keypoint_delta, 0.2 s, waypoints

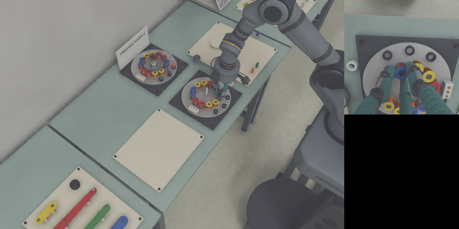R 188 1116 831, -3 100 1, 13 1 -99, 26. Base. Camera 2035, -2 84 55, 100 2 0

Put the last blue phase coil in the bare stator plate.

R500512500501500491499500509 B500500500
